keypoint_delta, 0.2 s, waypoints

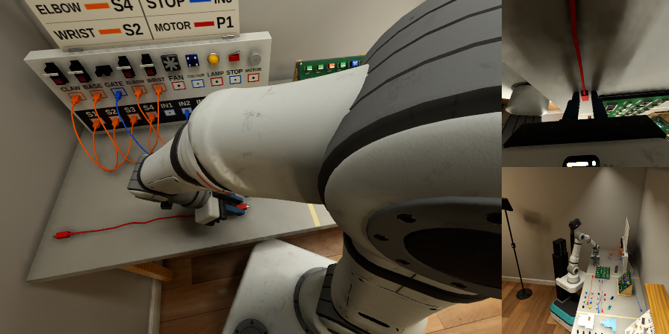R -32 482 207, 60 79 11, -17 -1 99, 22. Base. Head 21 56. Camera 498, 0 83 56, 100 0 0

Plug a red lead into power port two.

R500502500500499500500499500 B500500500 E500500
